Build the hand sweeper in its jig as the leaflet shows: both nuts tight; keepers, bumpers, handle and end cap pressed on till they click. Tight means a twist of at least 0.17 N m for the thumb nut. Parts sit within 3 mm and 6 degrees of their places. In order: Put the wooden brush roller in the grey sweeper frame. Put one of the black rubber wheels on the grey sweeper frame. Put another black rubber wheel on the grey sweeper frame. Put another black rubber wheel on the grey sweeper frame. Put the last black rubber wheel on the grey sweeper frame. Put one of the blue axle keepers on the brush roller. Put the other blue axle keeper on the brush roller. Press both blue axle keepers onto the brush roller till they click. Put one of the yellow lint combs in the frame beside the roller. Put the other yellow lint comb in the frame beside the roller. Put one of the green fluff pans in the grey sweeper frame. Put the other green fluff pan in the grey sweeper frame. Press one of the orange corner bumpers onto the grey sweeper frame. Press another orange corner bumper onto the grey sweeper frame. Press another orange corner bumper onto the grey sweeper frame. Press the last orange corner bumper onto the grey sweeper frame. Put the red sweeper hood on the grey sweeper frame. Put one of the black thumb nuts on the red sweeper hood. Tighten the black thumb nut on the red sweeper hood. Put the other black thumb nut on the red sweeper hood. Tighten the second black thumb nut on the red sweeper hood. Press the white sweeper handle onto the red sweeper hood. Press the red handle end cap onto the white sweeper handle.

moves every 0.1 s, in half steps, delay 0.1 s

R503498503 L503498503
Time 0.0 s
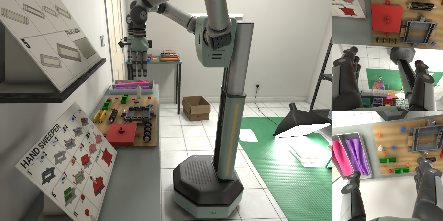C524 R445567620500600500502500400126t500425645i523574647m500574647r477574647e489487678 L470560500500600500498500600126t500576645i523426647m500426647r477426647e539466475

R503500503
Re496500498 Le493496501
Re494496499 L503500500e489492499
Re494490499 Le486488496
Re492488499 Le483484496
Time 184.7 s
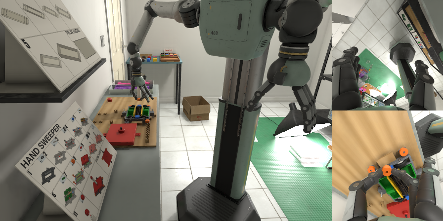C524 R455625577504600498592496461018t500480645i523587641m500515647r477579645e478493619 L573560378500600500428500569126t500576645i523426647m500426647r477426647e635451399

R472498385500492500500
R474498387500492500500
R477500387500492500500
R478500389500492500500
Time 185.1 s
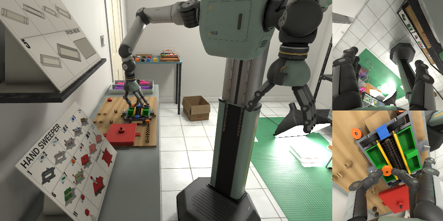C524 R449625551504600499594496467018t500480645i523587641m500515647r477579645e466504607 L573560378500600500428500569126t500576645i523426647m500426647r477426647e636451399

R476500390500492500500e448536418
R480504410500492500500
R485512435
R493524464498498501500
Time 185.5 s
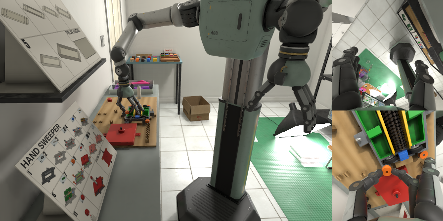C524 R444626530505600499596495472018t500480645i523587641m500515647r477579645e456512591 L573560378500600500428500569126t500576645i523426647m500426647r477426647e636451399

R497530484
R501532494
R502530499
R501518502
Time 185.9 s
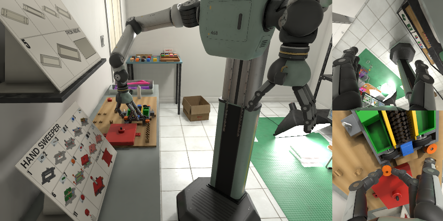C524 R443633526504600498596495473018t500480645i523587641m500515647r477579645e454516585 L573560378500600500428500569126t500576645i523426647m500426647r477426647e636451399

hold
hold
hold
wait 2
R501500502
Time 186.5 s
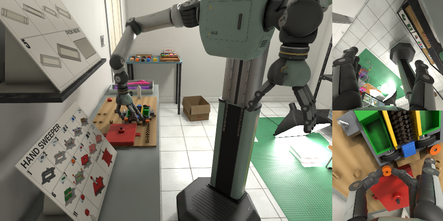C524 R443635526504600498596496473018t500480645i523587641m500515647r477579645e454517584 L573560378500600500428500569126t500576645i523426647m500426647r477426647e636451399

hold
R501498502
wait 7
R503498503
hold
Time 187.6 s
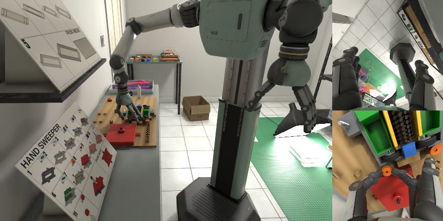C524 R443635526504600498596496473018t500480645i523587641m500515647r477579645e454517584 L573560378500600500428500569126t500576645i523426647m500426647r477426647e636451399

hold
R503502500
R503504500
R501504502
